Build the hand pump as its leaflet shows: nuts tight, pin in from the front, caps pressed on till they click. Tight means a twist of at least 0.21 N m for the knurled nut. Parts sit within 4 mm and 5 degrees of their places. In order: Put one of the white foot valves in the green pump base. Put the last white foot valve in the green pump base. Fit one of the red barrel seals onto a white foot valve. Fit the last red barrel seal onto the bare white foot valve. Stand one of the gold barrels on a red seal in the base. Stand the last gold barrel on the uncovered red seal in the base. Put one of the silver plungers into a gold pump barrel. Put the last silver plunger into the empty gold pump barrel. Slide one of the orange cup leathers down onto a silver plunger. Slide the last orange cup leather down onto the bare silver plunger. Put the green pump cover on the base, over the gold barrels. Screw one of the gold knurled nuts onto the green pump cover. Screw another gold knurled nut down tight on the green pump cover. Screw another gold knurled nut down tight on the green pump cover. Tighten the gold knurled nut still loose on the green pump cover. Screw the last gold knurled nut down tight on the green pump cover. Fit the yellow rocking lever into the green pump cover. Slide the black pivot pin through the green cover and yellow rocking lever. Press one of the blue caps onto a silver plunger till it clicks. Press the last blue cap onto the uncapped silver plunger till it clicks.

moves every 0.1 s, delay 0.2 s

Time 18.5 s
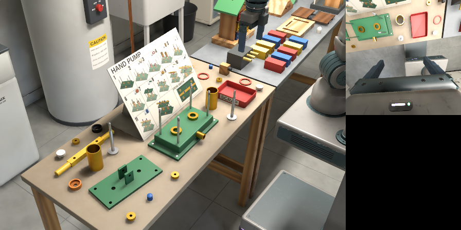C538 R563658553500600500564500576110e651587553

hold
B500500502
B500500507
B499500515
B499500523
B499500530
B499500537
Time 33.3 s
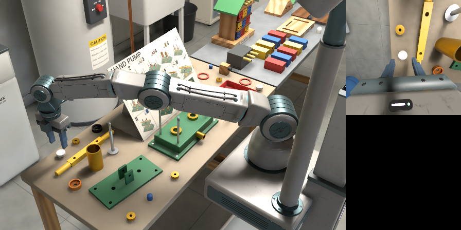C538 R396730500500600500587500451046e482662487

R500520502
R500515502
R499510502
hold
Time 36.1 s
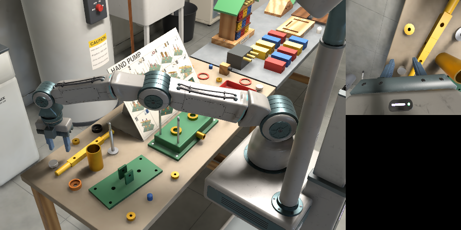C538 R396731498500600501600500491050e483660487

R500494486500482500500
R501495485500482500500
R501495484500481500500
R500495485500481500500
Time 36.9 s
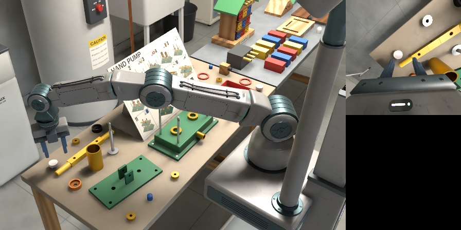C538 R396726487500600501591500542050e484656482

hold
hold
hold
hold
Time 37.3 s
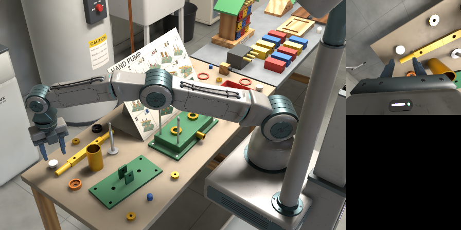C538 R396725484500600501586500550050e484656481

B503500500
B511500500
B518500500
B516500500
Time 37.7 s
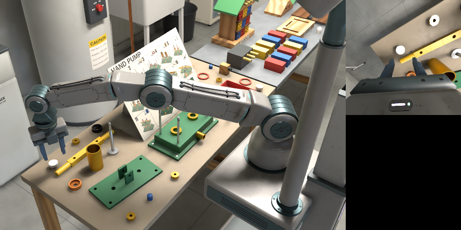C538 R394725486500600501586500550050e482656482

hold
hold
hold
hold
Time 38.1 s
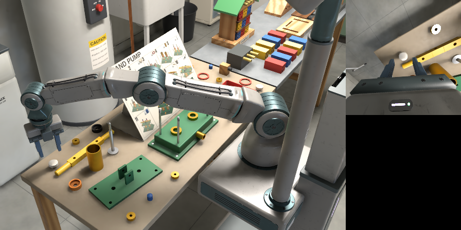C538 R392725488500600501586500550050e479656485

hold
hold
hold
hold
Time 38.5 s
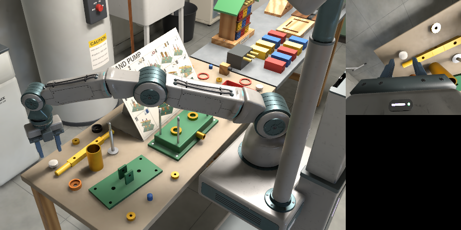C538 R392725488500600501586500550050e479656484

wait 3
R500504500500500500494
R501509500
R501515499
R500518499
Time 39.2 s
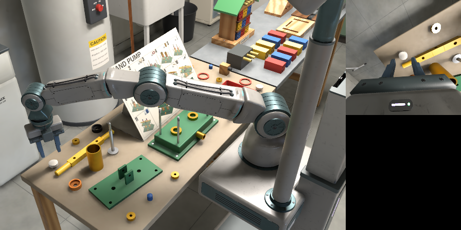C538 R392728488500600501586500550044e479656484

R500520499
R500520500
R500518500
R500516500
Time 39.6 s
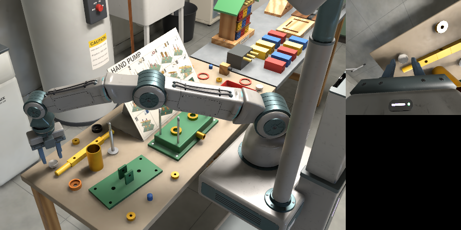C538 R392735488500600501586500550044e478659484

R500512501
R500508501
hold
R499501500
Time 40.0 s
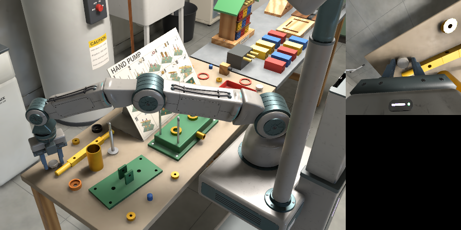C538 R392741488500600501586500550044e478662484

hold
hold
hold
R501500500500500500497
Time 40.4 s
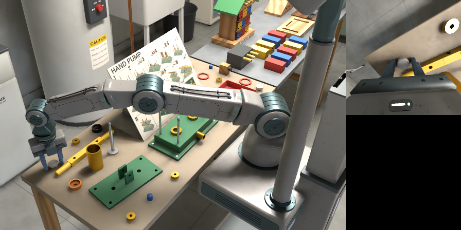C538 R391741488500600501586500550044e478663484

R501500501
R500499501500500500497
hold
R500500500500500500497
hold
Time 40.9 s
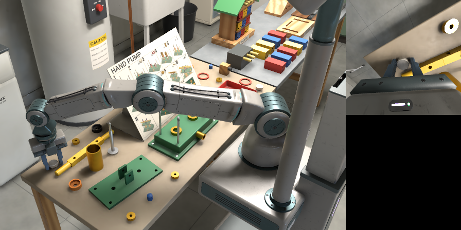C538 R391740488500600501586500550038e478662484

R500500500500500500497
hold
R500500500500500500497
R501500500
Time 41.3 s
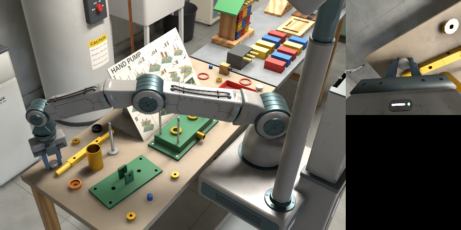C538 R391741488500600501586500550032e478663484

hold
hold
hold
hold
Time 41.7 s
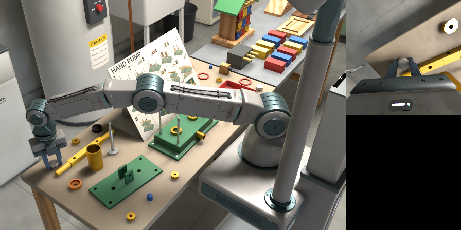C538 R392741488500600501586500550031e478662484

R500488500
R502476500
R509463500500502500500
R518458501500505500500
R526457501500509500500
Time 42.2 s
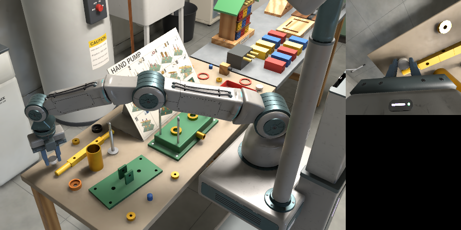C538 R394730488500600501587500549031e479655484

R533460501500512500500
R537463503500514500500
R539464504499515500500
R540466505499515499500
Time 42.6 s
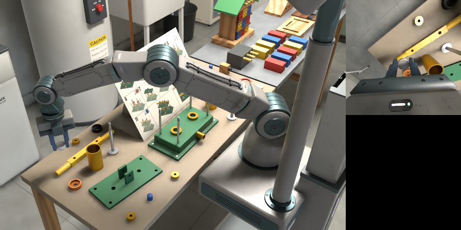C538 R405715488499600501594500535031e490631483

R541470507500514499500
R544475509500514499500
R546479511500515499500
R547483514500515499500
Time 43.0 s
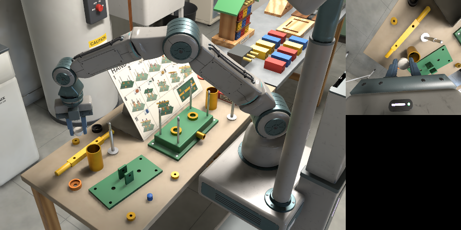C538 R423703491499600500599501515031e505613482

R547487516500514500500
R547492518500514500500
R547494518500514499500
R546496519500514499500
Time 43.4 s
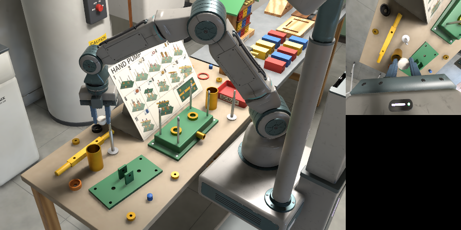C538 R445697498499600500600501491031e521601483

R546496519500514499500
R547496520500514499500
R547496520500514499500
R548496521500514500500
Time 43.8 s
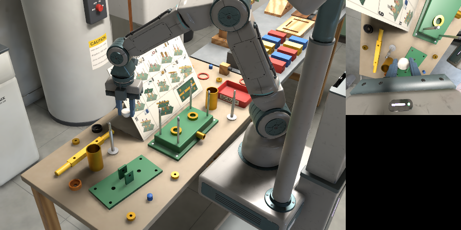C538 R464696506500600500596500471031e536594485

R549495521500514500500
R549496520500514499500
R549498519500514499500
R546503518501513499500
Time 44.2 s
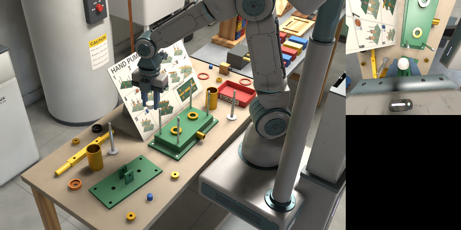C538 R484694515500600500588500452031e552589487

R541509516501512500500
R526521511500508500500
R511531504
R501530501
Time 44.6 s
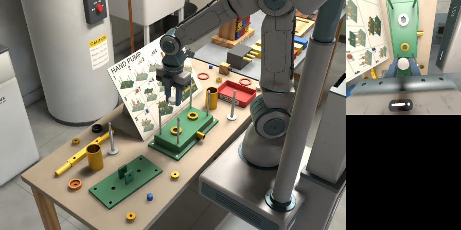C538 R499700520499600500580501440031e562588489

R499522500
R500510500
hold
R500500500
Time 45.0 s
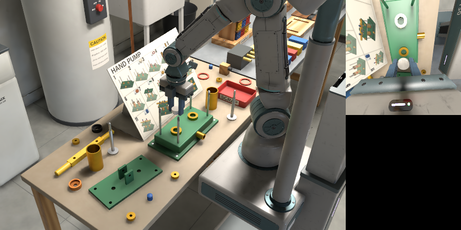C538 R498708520500600500580500440031e555589489

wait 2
R501505500
R501510500
R501515500
R501519500
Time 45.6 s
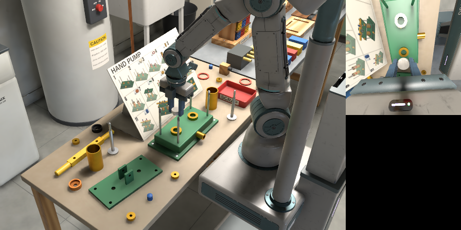C538 R499709520500600500580500441031e553589489

R501521500
R501521500
R501519500
R500517500
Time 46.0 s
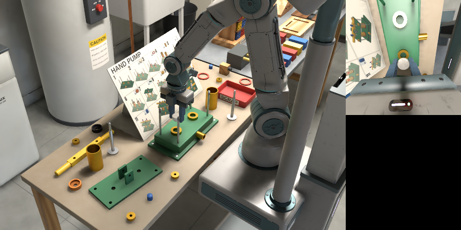C538 R499718520500600500580500441031e545591490

R500513500
R500509500
hold
R500501500
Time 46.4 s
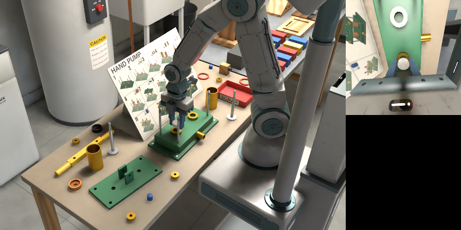C538 R499724520500600500580500441031e540593491

hold
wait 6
R500501500
R499503500
R499505500
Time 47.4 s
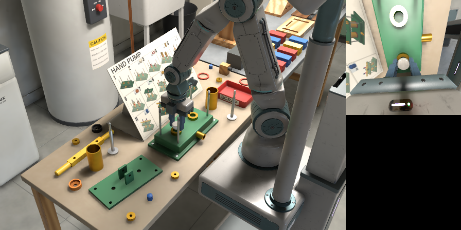C538 R499724520500600500580500440031e539593491

R499505500
R499505500
R500505500
R500504501
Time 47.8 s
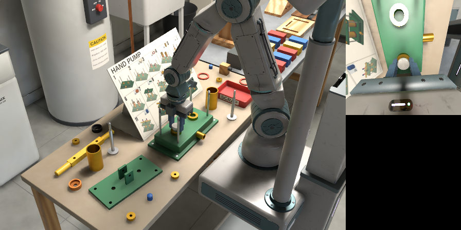C538 R499727520500600500580500440031e537594492

R500503500
hold
hold
hold
hold
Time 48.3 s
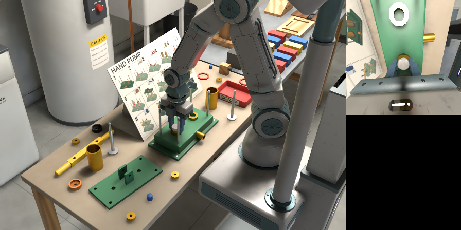C538 R499727520500600500580500440031e536594492

hold
R500502500500500500513
hold
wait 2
R500500500
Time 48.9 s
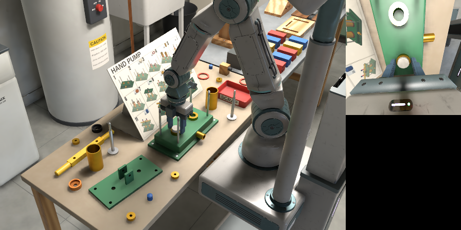C538 R499728520500600500580500440044e536594492

hold
hold
R501488500
R501474499
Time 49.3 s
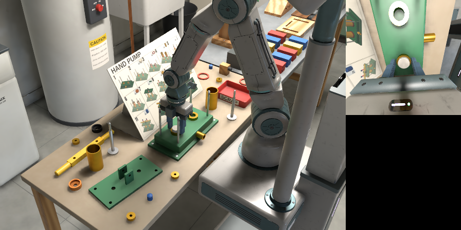C538 R498728520500600500580500440044e536594492

R501459499
R500451500
R500447501
R502448502
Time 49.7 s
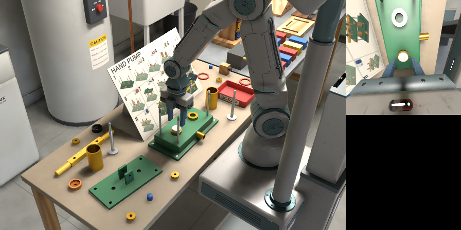C538 R499710520500600500580500440044e550589489

R508455508500495499500
R516465516500490499500
R523480523500485500500
R528493526500482500500
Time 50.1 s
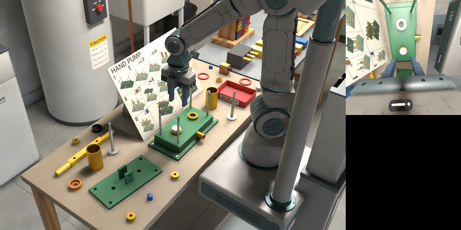C538 R503693525500600500586500448044e567587489

R529500526500481500500
R529500526500482499504
R529500527500482499500
R528500527501481500500e509501504
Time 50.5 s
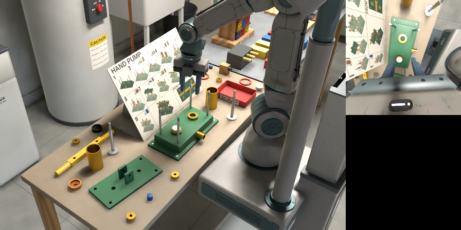C538 R514692534500600500595500470044e574587489

R528500528501481500500
R528500527500481500500
R529500528500481499500
R529500528500481499500
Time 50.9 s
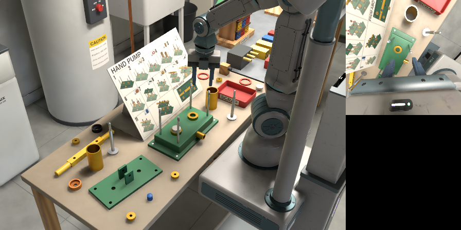C538 R527692547499600500600501500048e577587490

R530500529501482500500
R530501529501482500500
R530501529500481500500
R529502528500481499500
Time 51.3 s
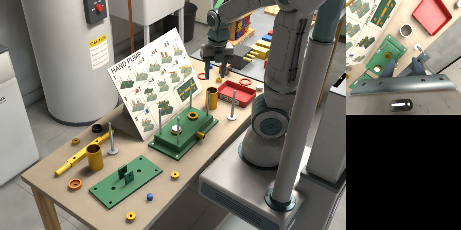C538 R538692557499600500597501523048e574587491

R529503527500481499500
R528503526501481500500
R528503526501481500500
R527505526500481500500e467507519
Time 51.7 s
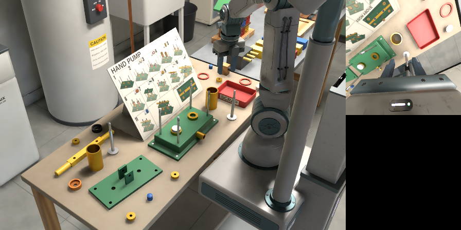C538 R550693569500600500588500548048e564588495

R528507526500481499500
R528509526500481500500
R529511525501481500500
R529512525501481500500
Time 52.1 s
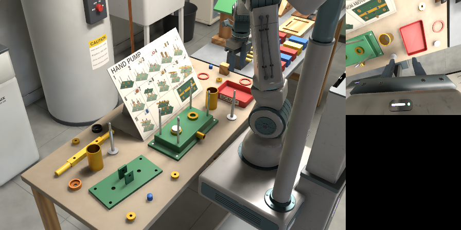C538 R563697581499600500569501572048e552591505

R528513524501481500500
R528513525500481500500
R529513525500481500500
R529513525501481500500
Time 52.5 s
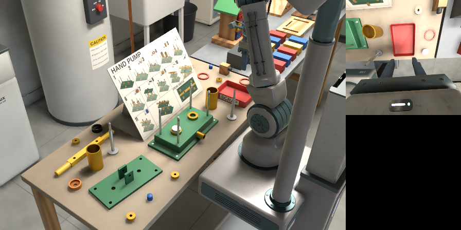C538 R575702591499600499547501588048e550596519

R529513525501481500500
R529515525501482499500e507516533
R527524524500483499500
R524533520500484500500
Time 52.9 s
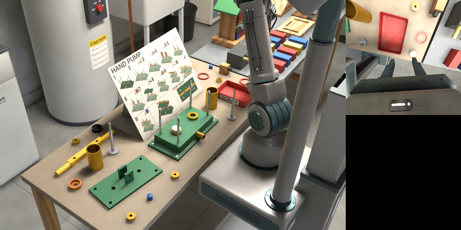C538 R585707600499600500525500597048e553602533

R516538513501489500500
R508538506501494500500
R501531502
R500522501
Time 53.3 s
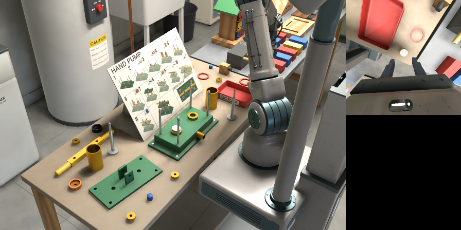C538 R592724606500600500508500600048e557610545

R500511500
hold
hold
hold
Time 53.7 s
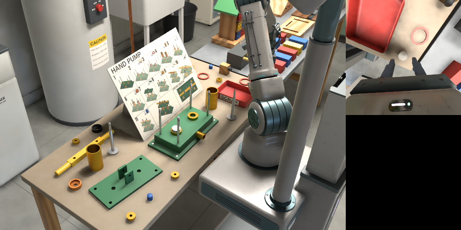C538 R592728606500600500508500600048e558613548

hold
R500505500500500500497
R500510500e497506506
R500516500
R499519500
R500520500
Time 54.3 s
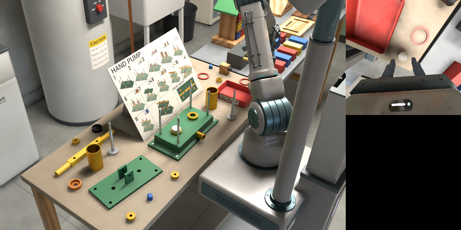C538 R592731606500600500508500600045e557615550

R501517500
R501512500
R501508500
R500504500
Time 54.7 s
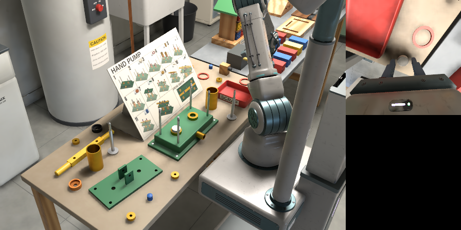C538 R593739606500600500508500600045e558618554

hold
hold
R500500500
R500500500500500500497
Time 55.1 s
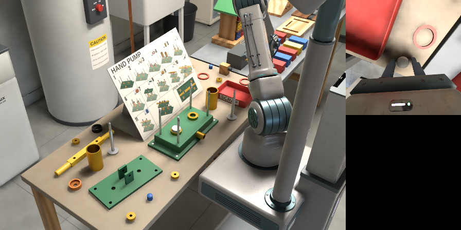C538 R593740606500600500508500600045e558619554

hold
R500500500500500500497
hold
R500500500500500500497
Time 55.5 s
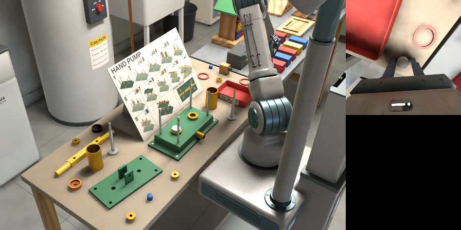C538 R592740606500600500508500600039e558619554

hold
R500500500500500500497
hold
R500500500500500500497
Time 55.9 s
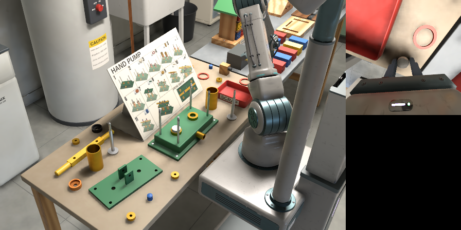C538 R593740606500600500508500600031e558619555

hold
R500500500500500500497
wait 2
R500487500
R500474500
R499460499
R497454498500499500500e494479475
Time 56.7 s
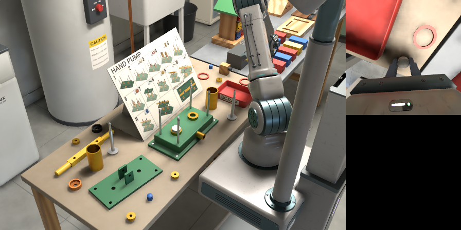C538 R593735606500600500508500600031e558616552

R491450493500497500500
R484451487500494500500
R475458479500490500500
R467467474499487500500
